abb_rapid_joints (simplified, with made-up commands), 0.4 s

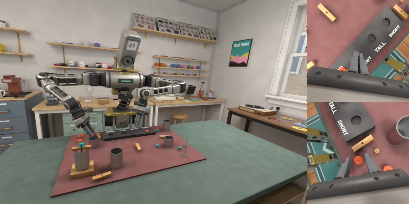R joints 93 85 -121 125 -84 44 -46, 326 -250 870, 12 48 -87, 97 -25 0, 40. L joints 87 33 -100 122 -109 65 33, 370 22 918, 18 -30 -94, -86 -51 0, 3. Torso joints 422. Base. Camera 1206 -222 1269, -90 38 -22, 38 92 6
T_ROB_R: MoveAbsJ [93.3,84.7,-121.2,124.7,-83.7,43.6,-45.6], v10, fine, tool0;
T_ROB_R: g_MoveTo 40.4;
T_ROB_L: MoveAbsJ [86.8,33.1,-99.6,121.6,-109.3,64.6,33.3], v10, fine, tool0;
T_ROB_L: g_MoveTo 2.6;
Set_torso [422.1];
Set_base [0.0,0.0,0.0];

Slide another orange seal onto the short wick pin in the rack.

T_ROB_R: g_MoveTo 20.2;
T_ROB_L: MoveAbsJ [86.8,33.1,-99.6,121.6,-109.4,64.5,33.3], v10, fine, tool0;
T_ROB_L: g_MoveTo 0.0;
